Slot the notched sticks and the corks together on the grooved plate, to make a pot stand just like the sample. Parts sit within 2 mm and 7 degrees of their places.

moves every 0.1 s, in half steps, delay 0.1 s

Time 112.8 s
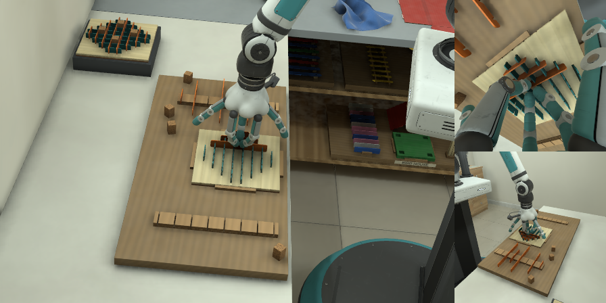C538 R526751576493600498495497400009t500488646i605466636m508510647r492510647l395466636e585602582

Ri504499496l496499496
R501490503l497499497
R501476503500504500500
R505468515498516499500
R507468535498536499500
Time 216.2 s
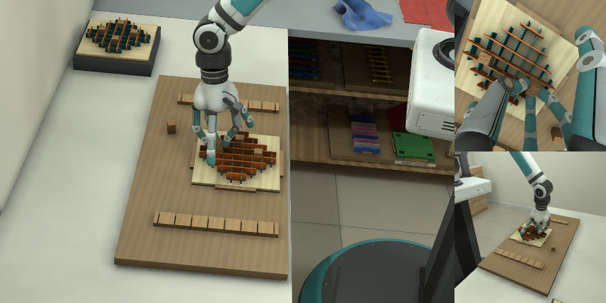C538 R513748570513598483412519544016t500486647i596469642m511515647r491513646l404469642e575612584

R504502502505502509500
R508504497509502515500
R510504496511500520500
R510504496509500519500
R507502499506500516500
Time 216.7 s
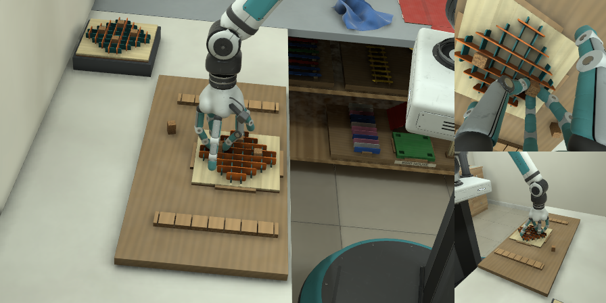C538 R514749570501599490411506546016t500486647i596469642m511515647r491513646l404469642e578609582

R504500502505500509500
hold
hold
hold
Rt500503498m497496497r501499499
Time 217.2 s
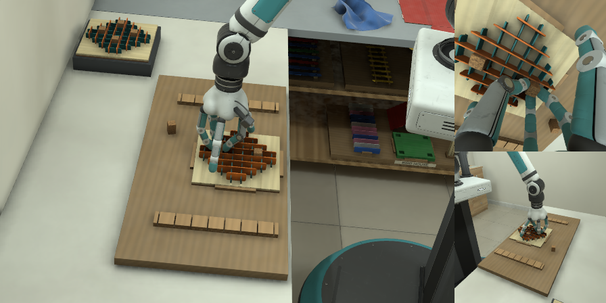C538 R514750570496600492411500546016t500486647i596469642m511515647r491513646l404469642e580607581

Rt500501500m499499500r501500500
Rt500499500m500501500r500501500
Rm500501500r500501500
Rt500499500m500501500r499501500
Rt500499500m501501500r499501500
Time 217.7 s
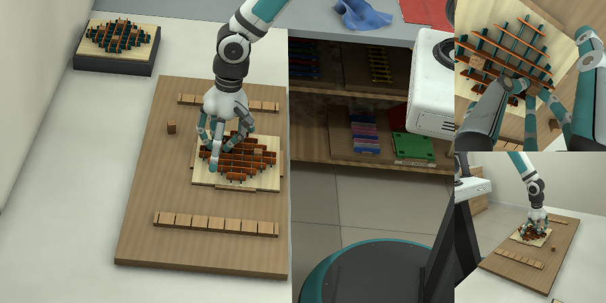C538 R514750570496600492411500546019t500485647i596469642m512517648r491514647l404469642e580607581

Rt500496500m502503500r498503500
hold
Rt500496499i507498496m501501499r499502500l493498495
Ri511496493m499498499r499500500l488496492
Ri512496492l487496491
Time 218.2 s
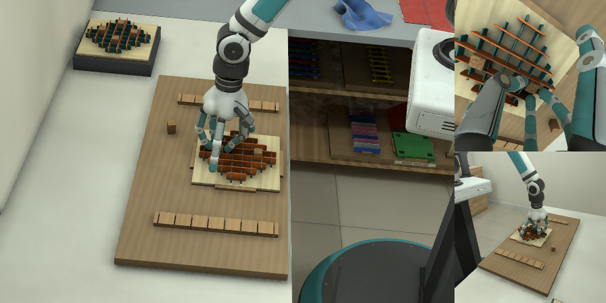C538 R514750570496600492411500546025t500481647i599468640m513519647r489516647l402468640e580607581

Ri510496492l490497492
Ri507498494l494498495
hold
Ri503499497
R504494502t500497500m501502500r498502500l497499497
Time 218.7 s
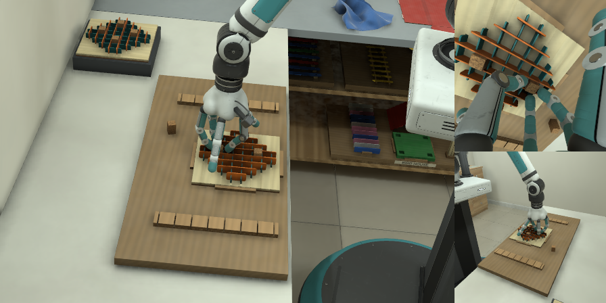C538 R514750570496600492411500546024t500480646i611464630m512517647r488516647l390464632e580607581

R504482502t500496500m502503500r497504500
R498470504
R486464513500494500500l497499497
R472468525503490499500m501501500
R456480538505486498500
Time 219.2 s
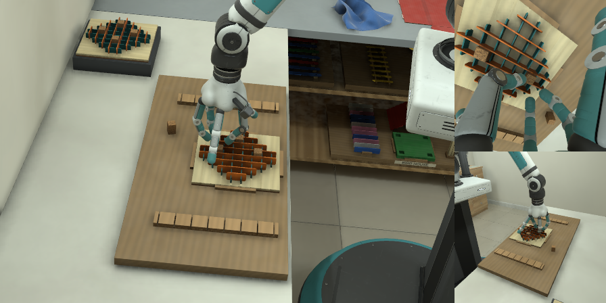C538 R512744571496600493410500543032t500476646i613463629m514519647r486520647l389464631e582605581

R444490546505482498500
R436494553505480498500
R435496557504482500500
R438498554504482500500
R446500546504484500500
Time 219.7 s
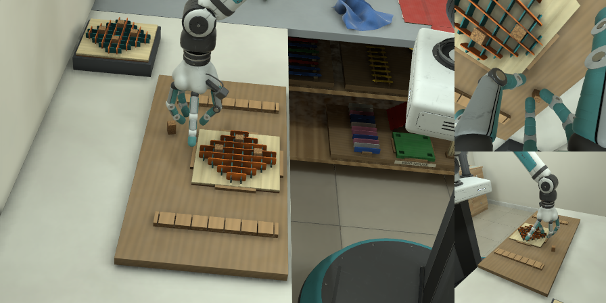C538 R496742584499600497404500528033t500476646i613463629m514520647r485520647l388464630e575612586

R453502539504486500500
R463506530504490500500
R479512519504494502500
R492516509502496501500
R498508504
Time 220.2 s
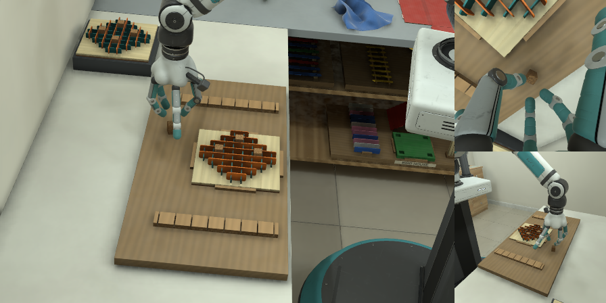C538 R486744592500600500402500518033t500476646i613463629m514520647r485520647l388464630e569621589

hold
hold
hold
R504508502
R504516502
R502522501500502500500
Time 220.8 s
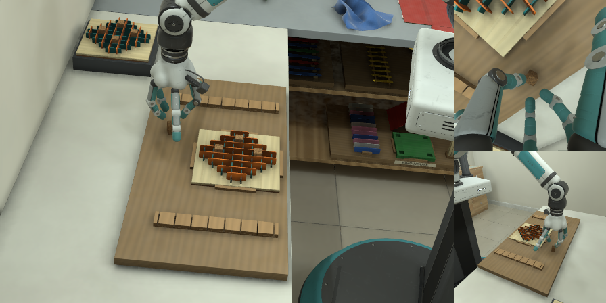C538 R486746592500600500402500518033t500476646i613463629m514520647r485520647l388464630e568622590

R502524501
R502524501
R502520501
R502512501
R504508502
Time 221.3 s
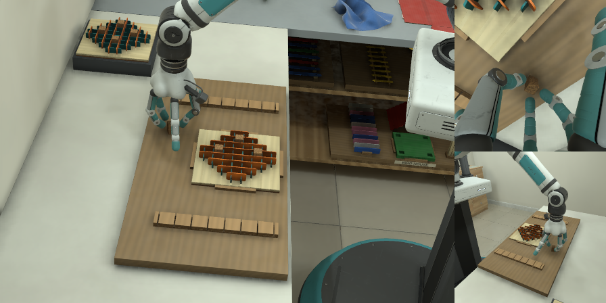C538 R486753592500600500402500519033t500476646i613463629m514520647r485520647l388464630e566626590

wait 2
R502498501
hold
Rt500501500m499498500r501499500l499500499
Rt500505500m497496500r503496500
Rm497496500
Rt500505500m497496500r503496500
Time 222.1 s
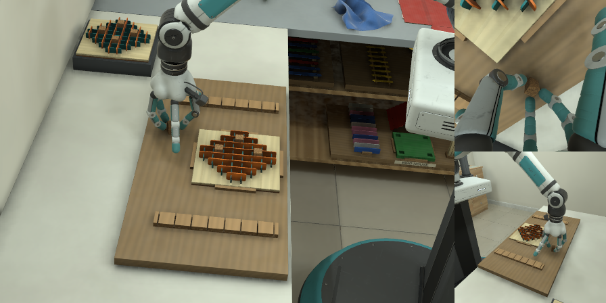C538 R486754592500600500402500519028t500478646i613463629m513518647r487518647l389464631e566627590

Rt500505500m497495500r503496500
Rt500505500m497495500r503496500
Rt500505500m497495500r503496500
Rt500499500m499499499r504495500
Rt500502499m498497498r501499499
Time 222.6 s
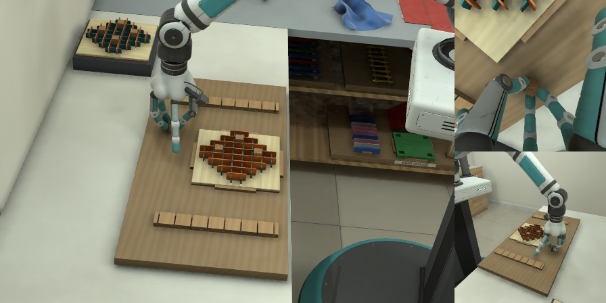C538 R486753592500600500402500519017t500484647i613463629m510514648r490513647l389464631e566627590

Rt500506497i497501502m496495496r503497497l500500499
Ri494502505r502498498l503501502
Ri494502505l504501503
R502496501m497494498l502501502
R502484501i495502504r502498498l501500500
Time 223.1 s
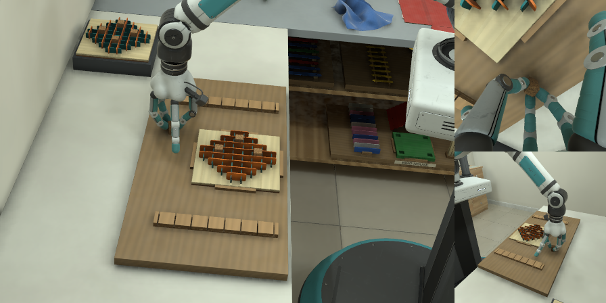C538 R486754592500600500402500519016t500484647i607465633m509514647r491512647l396466637e566627590

R502470501i495502504
R504458500498502499500i495502504
R510452496496504498500i495502504m497493496l505501503
R524452484495508496500t500506497i495502504l506502504
R539458469494510493500i495501503
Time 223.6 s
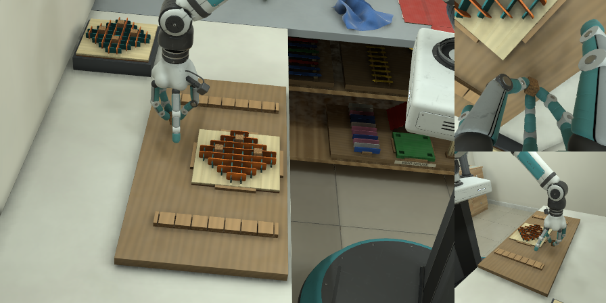C538 R487745591501600498402501521015t500484647i601468639m510513648r491512646l398467638e568622590

R555474452492512492500i496501502l505502503
R567486444491512492500
R573494440489514491500
R575498436489514491500
R574500438489514489500
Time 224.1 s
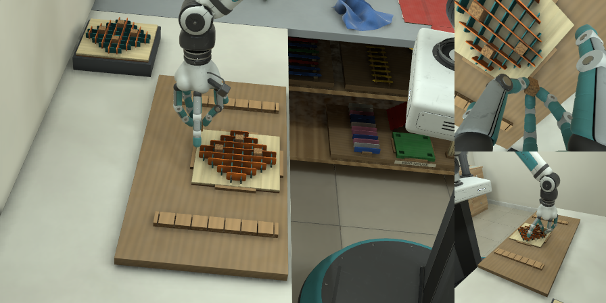C538 R503740577507599490406510532015t500484647i596469641m510513648r491512646l404469641e575612586

R568498442491514492500
R560498450492512492500
R555500456492510492500
R546502463492508494500
R537504470493508495500i499500501m497493497r501499500
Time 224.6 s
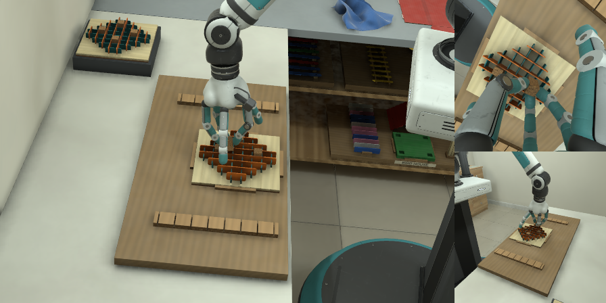C538 R520741563513598482411519541015t500484647i596469641m510513648r491512646l404469641e581605581

R525510482
R511518494
R504514500498500499500
hold
hold
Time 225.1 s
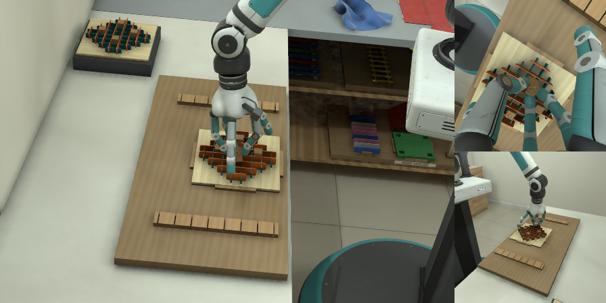C538 R524744559514597479412522543015t500484647i595469642m510513648r491512647l404469641e581606580

hold
hold
R502504501497502503500
R501512503491502505500
R503512503493502506500
R503508503m497492496r501500500
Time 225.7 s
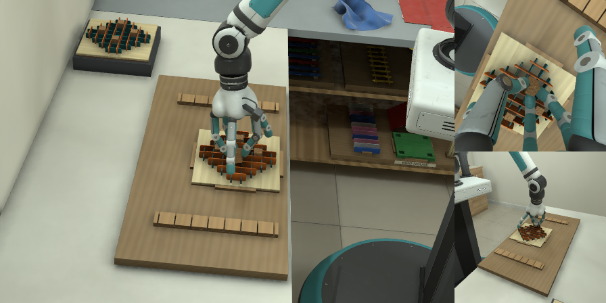C538 R524745559512596477412522543015t500484647i595469642m510513648r491512647l404469641e581606580

R504502502
R503502503
R501502503503500499500
R502502501504500500500
R502502496509500499500
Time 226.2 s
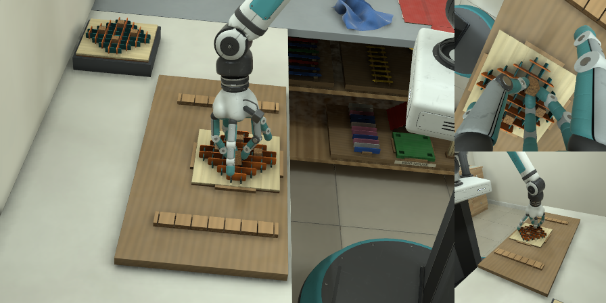C538 R524747559511596476413521544016t500484647i595469642m510513648r491512647l404469641e580606581

R502502496513500499500
R499502497511500500500
R498500499506500500500
R502500501505500504500
R504502500505500509500
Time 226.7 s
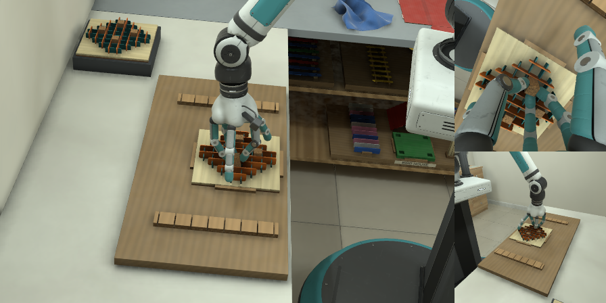C538 R523748559512598484413518545016t500484647i595469642m510513648r491512647l404469641e580607578

R510502498509500515500
R510504496512502518500
R510504498511502520500t500503498i502500499m496495497r500498499l499500500
R509504499506500516500i503499498l497499499
R506500500502500510500i504499497m496495497l497499498
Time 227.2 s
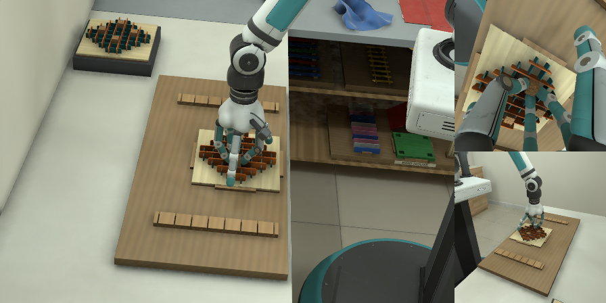C538 R524749558499600492412502547014t500485646i595469642m510512648r491512647l404469641e584604575

R502498501501500503500r501500499l497499498
Rt500503499i503499498m498498499r502499499
hold
Rm498497498
Rt500502499m499498498r501499499
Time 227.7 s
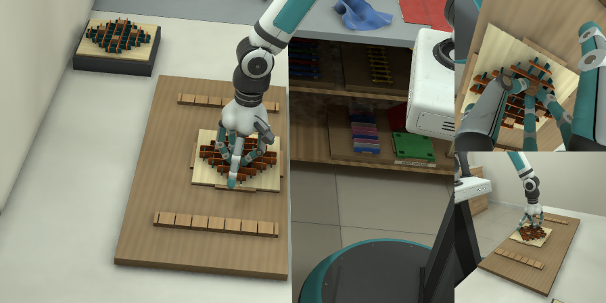C538 R524750558495600494412499547013t500485646i600468639m509512647r491511646l400468639e584603574

Rt500500499i499500501m500499500r499500500l501500500
Rm500499499r499501500
Rt500500499m500499499
Rt500500499m500499499r499502500l499500500
Rt500499500m500500499r499502500l499500500
